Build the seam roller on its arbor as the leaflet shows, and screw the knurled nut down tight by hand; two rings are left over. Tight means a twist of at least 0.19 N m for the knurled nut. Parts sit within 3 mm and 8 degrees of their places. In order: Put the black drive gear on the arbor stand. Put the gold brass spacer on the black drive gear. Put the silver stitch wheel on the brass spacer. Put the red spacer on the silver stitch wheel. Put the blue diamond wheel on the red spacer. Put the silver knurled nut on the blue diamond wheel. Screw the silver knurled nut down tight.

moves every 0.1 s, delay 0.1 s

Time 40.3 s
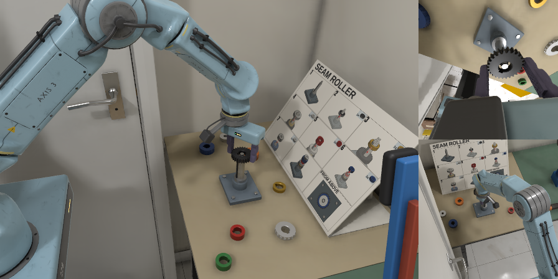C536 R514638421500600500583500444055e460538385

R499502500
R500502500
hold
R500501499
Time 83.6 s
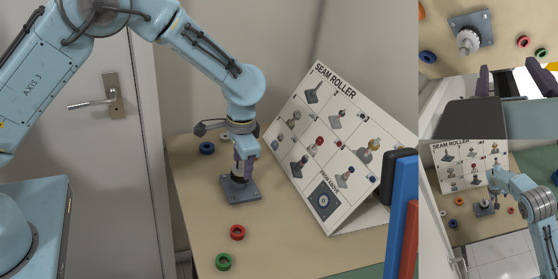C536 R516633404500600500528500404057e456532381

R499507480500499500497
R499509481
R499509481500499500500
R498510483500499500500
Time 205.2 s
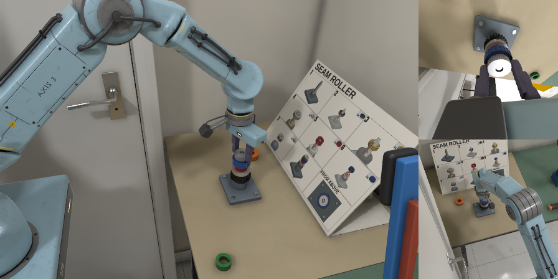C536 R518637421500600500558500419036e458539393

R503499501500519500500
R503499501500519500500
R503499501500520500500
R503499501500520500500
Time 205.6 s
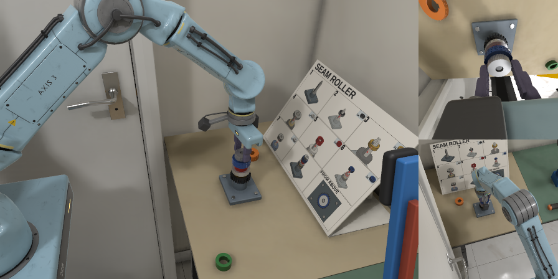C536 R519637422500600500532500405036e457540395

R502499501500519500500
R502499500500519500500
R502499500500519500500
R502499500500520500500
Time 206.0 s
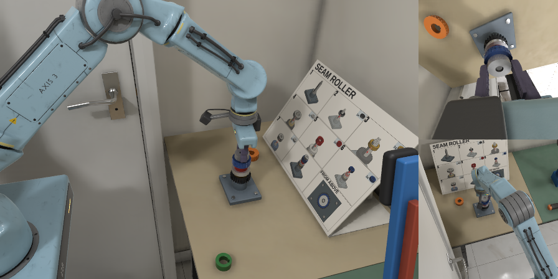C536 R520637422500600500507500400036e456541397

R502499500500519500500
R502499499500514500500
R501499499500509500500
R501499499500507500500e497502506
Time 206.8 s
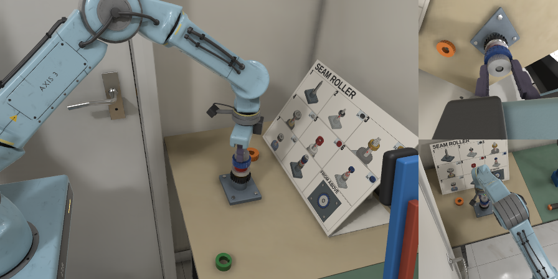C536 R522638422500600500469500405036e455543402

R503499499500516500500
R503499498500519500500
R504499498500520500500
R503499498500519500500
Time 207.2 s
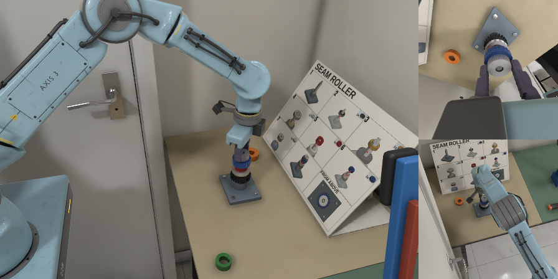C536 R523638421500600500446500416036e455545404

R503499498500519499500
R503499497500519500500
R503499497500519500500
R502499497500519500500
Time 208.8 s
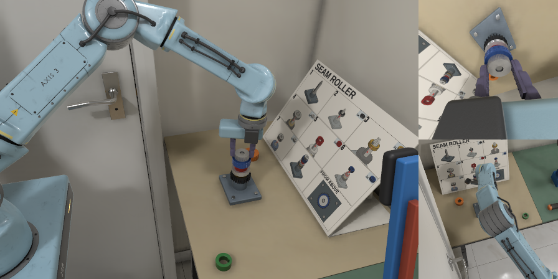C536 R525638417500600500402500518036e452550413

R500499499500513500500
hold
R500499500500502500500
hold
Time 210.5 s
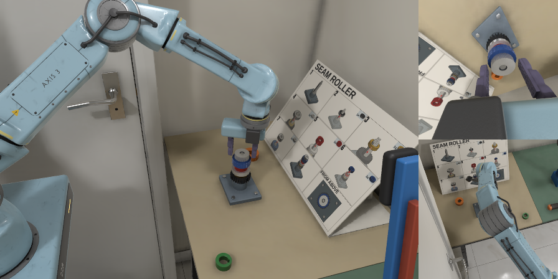C536 R526637417500600500401500516048e453551413

R500499506500470500500
R499499507500468500500
R499500506500469500500
R498500505500469500500
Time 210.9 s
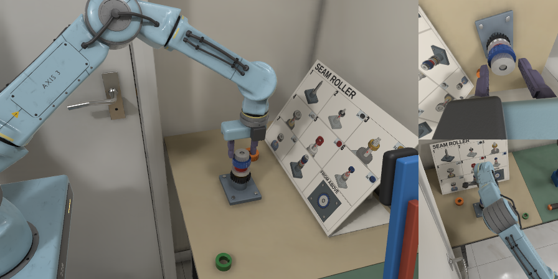C536 R526637420500600500406500466048e455548408

R496499505500468500500
R495499504500469500500
R495500504500469500500
R495500504500469500500
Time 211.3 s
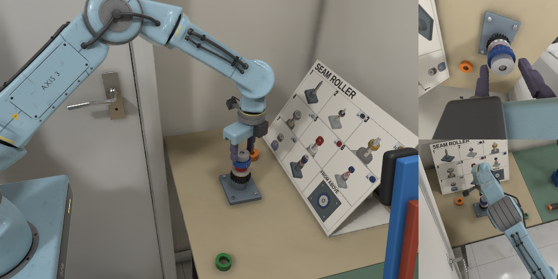C536 R524637422500600500433500426048e455545404

R494501504500469500500
R493501503500469500500
R493500501500469500500
R493499501500469500500
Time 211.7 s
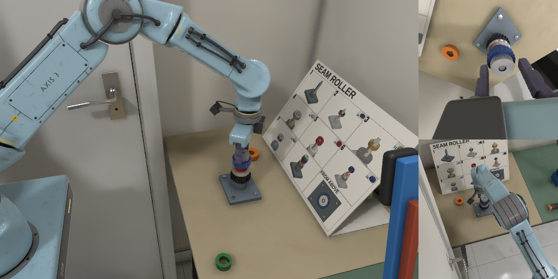C536 R522637423500600500475500403048e456543400

R494500500500470500500
R494500500500469500500
R495499499500469500500
R494500499500469500500
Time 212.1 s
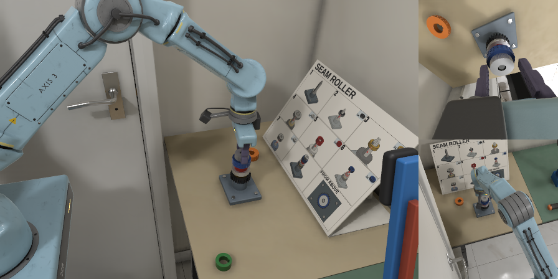C536 R519637423500600500522500402048e457540396

R494501498500469500500
R494501497500469500500
R495500496500469500500
R496500495500469500500
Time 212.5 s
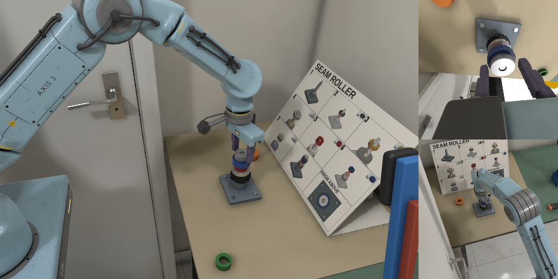C536 R516637422500600500565500424048e458538391

R496500495500469500500
R496500495500469500500
R497500495500469500500
R498500494500468500500e502498491
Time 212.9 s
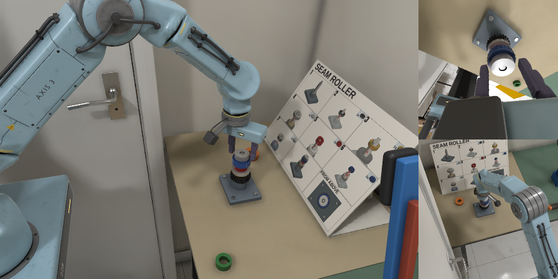C536 R515637420500600500593500462048e459537385

R499500494500469500500e502498490
R500500493500469500500
R501500493500469500500
R501500494500469500500
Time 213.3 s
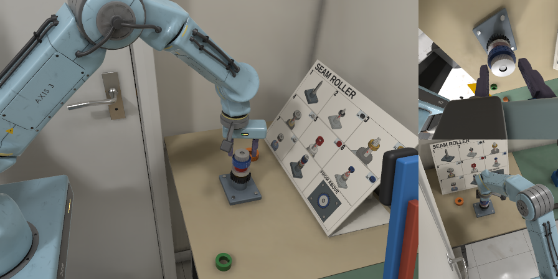C536 R515637417500600500600500509048e461537380

R501500494500468500500
R502500494500469500500
R503500495500471500500
R503500496500476500500
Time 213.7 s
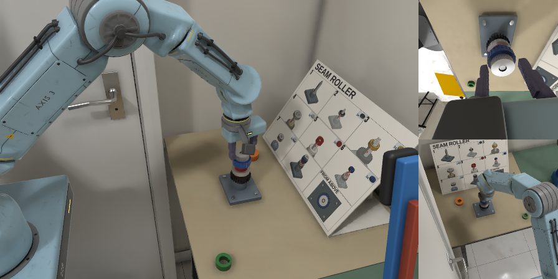C536 R515637415500600500584500554048e463537375

R503500496500481500500
R502500497500486500500
R501500498500491500500
hold
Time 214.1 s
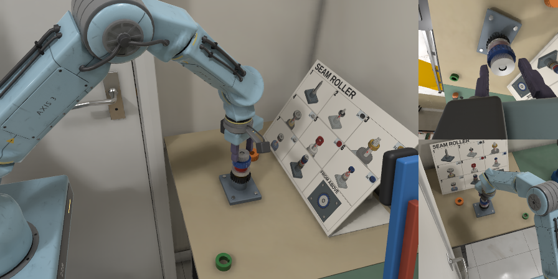C536 R516637413500600500567500574048e465538372

hold
R501501501500501500495
R502502502500500500492
R502502503
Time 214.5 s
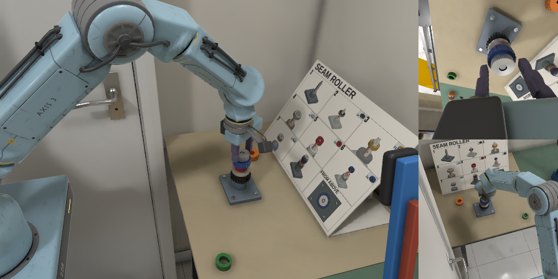C536 R517637413500600500565500576046e465538372

hold
R501500501
R501500500500501500460
hold
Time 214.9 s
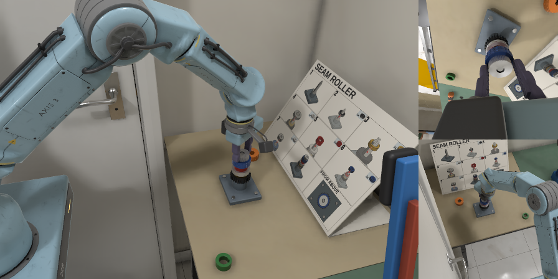C536 R517638414500600500565500576040e465539373

R500500500
hold
hold
hold
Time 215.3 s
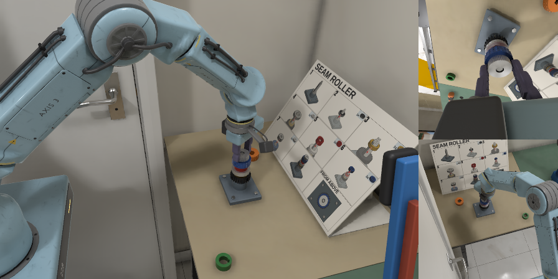C536 R517638414500600500566500575037e465539373

R500500500500504500500
R499500501500510500500
R498500502500515500500
R498499502500518500500
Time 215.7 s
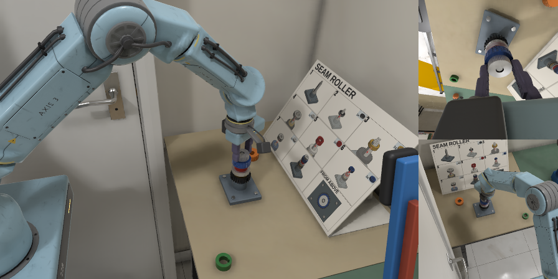C536 R517638415500600500575500566037e465539374

R498499502500519500500
R498500502500519500500
R499500502500520500500
R499500503500520500500
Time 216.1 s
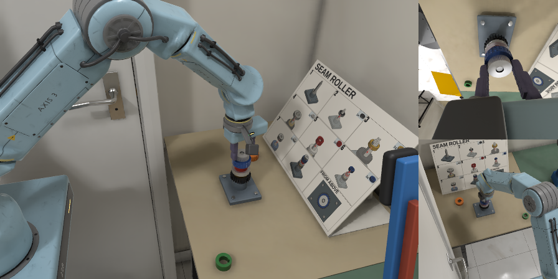C536 R516638416500600500591500541037e463538377

R499500503500520500500
R500500502500519500500
R500499502500519500500
R500499502500519500500
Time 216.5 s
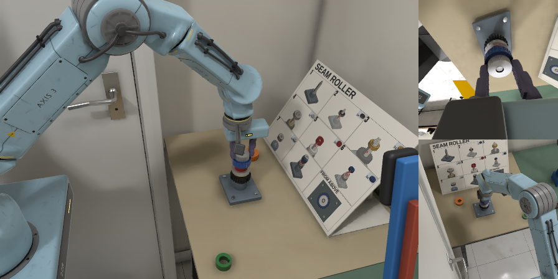C536 R516638417500600500599500513037e462538380

R500499503500520500500
R501500503500519500500
R500500499500493500500
hold
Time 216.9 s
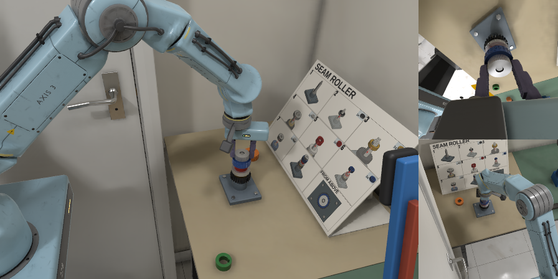C536 R516638418500600500600500492037e461538383

hold
hold
hold
R499500500500501500500
R499499501500502500500
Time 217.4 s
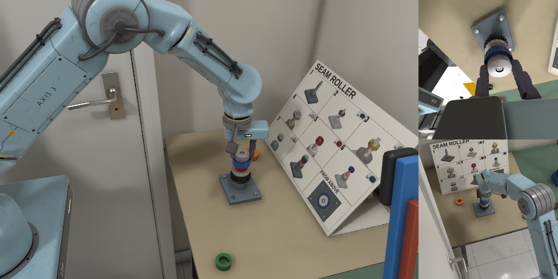C536 R516638417500600500600500504036e461538381

R499500501500504500500
R499500501500505500500
R499500501500505500500
R499500501500505500500
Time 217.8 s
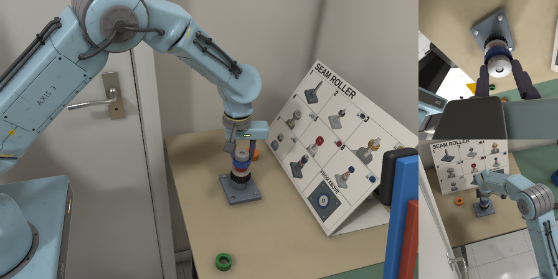C536 R516638418500600500600500499036e461538382

R499500500500504500500
R499500500500504500500
hold
hold
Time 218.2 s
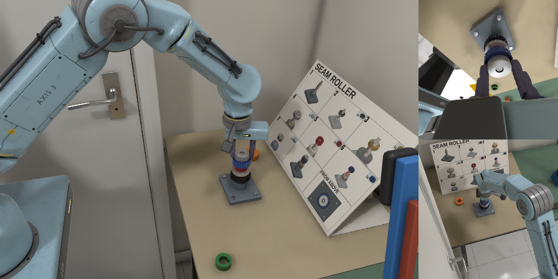C536 R516638418500600500600500493036e461538383

R499500500500502500500
R500500500500504500500
R500500501500505500500
R500500501500506500500
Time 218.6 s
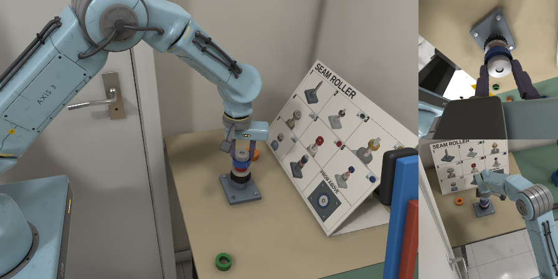C536 R516638418500600500599500490036e461538383

R500500501500507500500
R500501501500507500500
R500501501500507500500
R500501501500508500500
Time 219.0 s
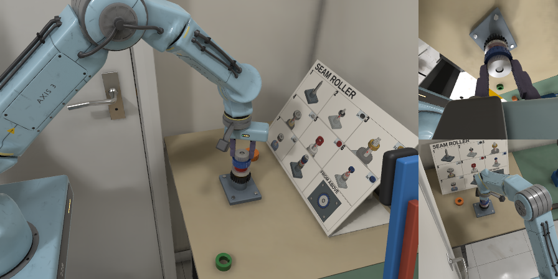C536 R516638419500600500598500480036e460538384

R500500502500508500500
R500500501500507500500
R500500501500505500500
R500500501500504500500
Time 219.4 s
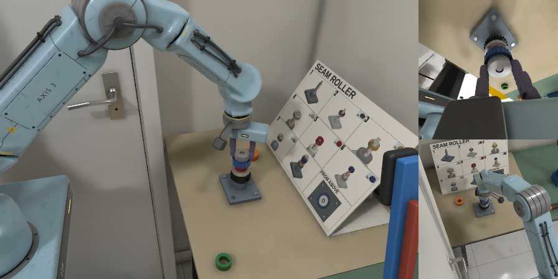C536 R516638419500600500596500471036e460538385

R500500501500503500500
hold
hold
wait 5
R499500500500501500515
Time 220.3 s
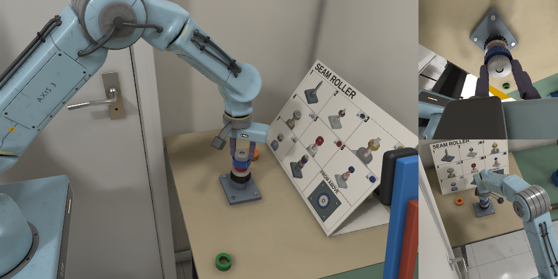C536 R516638419500600500595500469036e460538385

R499500500500501500512
R500500500
hold
R500500500500500500512
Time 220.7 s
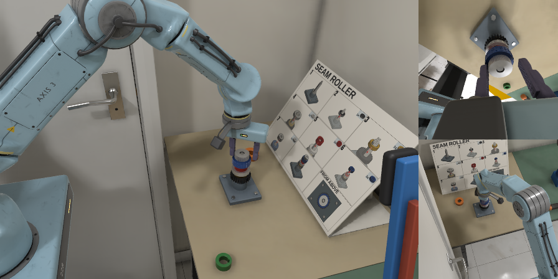C536 R516638419500600500595500469048e460538385

R499500500
R497499500500500500524
R496498501
R497495501
R499491500
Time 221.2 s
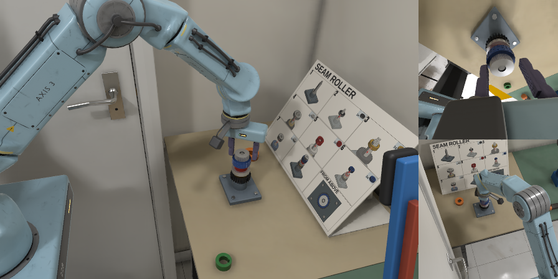C536 R515638419500600500595500468054e459537385

R499487500
R500483500
R499480500
R497475499
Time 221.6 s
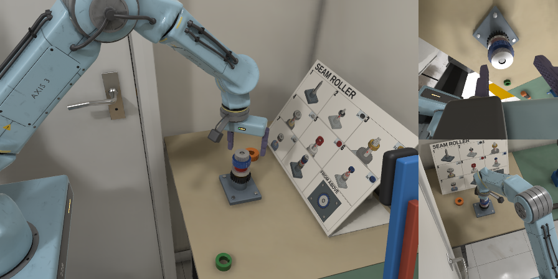C536 R514632419500600500595500468072e457535384

R493472498
R488472497
R484474496
R482477496
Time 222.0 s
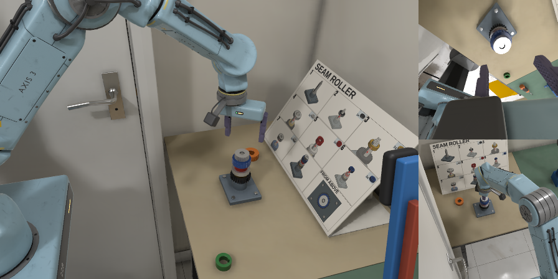C536 R510619418500600500595500468072e449526381

R482479496
R482481495
R485483495
R488486497
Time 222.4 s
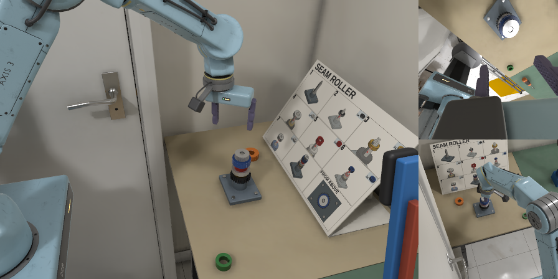C536 R502610416500600500595500468072e441520378

R492491499
R495494499
R497497499
R499499500
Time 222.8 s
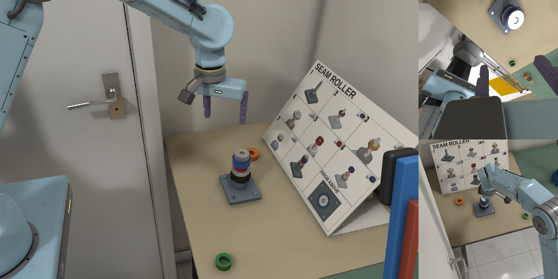C536 R499606416500600500595500468072e438518376

hold
hold
hold
hold
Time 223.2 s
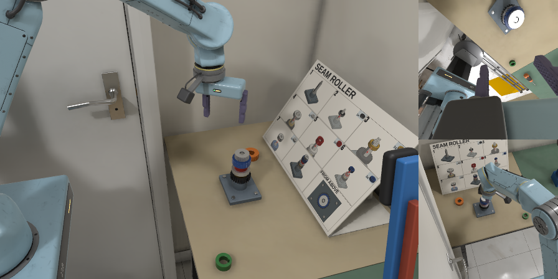C536 R499606416500600500595500469072e438518377

hold
hold
hold
hold
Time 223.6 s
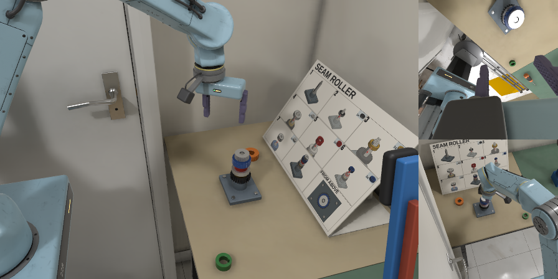C536 R499606416500600500595500468072e438518377

hold
hold
hold
hold
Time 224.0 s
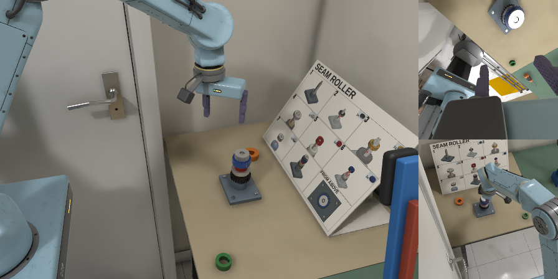C536 R499606416500600500595500468072e438518377

done
